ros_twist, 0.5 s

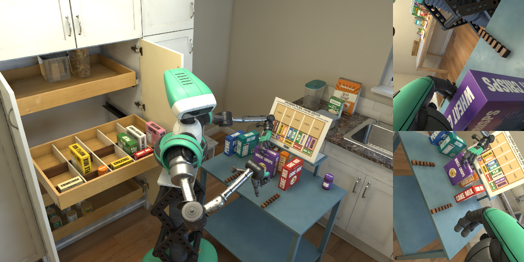R 390 -172 1141, 21 -4 -98, 16 99 -1, 61, tips 15 9 124, 23 85 126, 6 85 126, -10 40 66, -21 39 59. L 476 441 968, 40 -31 -86, 61 79 0, 66, tips 15 -7 124, 23 -87 125, 7 -87 125, -10 -41 66, -21 -39 59. Base. Camera 242 -1403 2153, -11 86 -50, 99 15 4

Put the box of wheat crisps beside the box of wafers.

right_twist: {linear: {x: 0.000, y: 0.000, z: 0.000}, angular: {x: 0.00, y: 0.00, z: 0.00}}
right_gripper: {position: 0.061}
right_thumb: {thumb_x: 0.000, thumb_y: 0.000, thumb_z: 0.000}
right_index: {index_x: 0.000, index_y: 0.000, index_z: 0.000}
right_middle: {middle_x: 0.000, middle_y: 0.000, middle_z: 0.000}
right_ring: {ring_x: 0.000, ring_y: 0.000, ring_z: 0.000}
right_little: {little_x: 0.000, little_y: 0.000, little_z: 0.000}
left_twist: {linear: {x: 0.000, y: 0.000, z: 0.000}, angular: {x: 0.00, y: 0.00, z: 0.00}}
left_gripper: {position: 0.055}
left_thumb: {thumb_x: 0.000, thumb_y: -0.012, thumb_z: 0.000}
left_index: {index_x: 0.000, index_y: 0.009, index_z: 0.000}
left_middle: {middle_x: 0.000, middle_y: 0.010, middle_z: 0.000}
left_ring: {ring_x: 0.000, ring_y: 0.000, ring_z: 0.000}
left_little: {little_x: 0.000, little_y: 0.000, little_z: 0.000}
cmd_vel: {linear: {x: 0.000, y: 0.000}, angular: {z: 0.000}}
